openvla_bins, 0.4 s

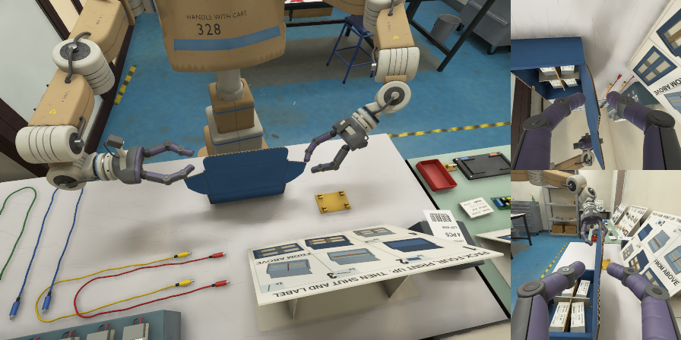R -155 -21 520, 98 -9 17, 17 82 -54, 25, tips 0 -21 146, 0 21 147. L 154 -19 616, -68 63 38, 30 71 -63, 24, tips 0 21 146, 0 -20 147. Base. Camera 659, 1 -55 -83

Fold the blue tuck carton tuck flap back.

129 127 128 128 128 128 50 128 128 128 128 128 128 128 128 128 128 128 128 50 128 128 128 128 128 128 128 128 128
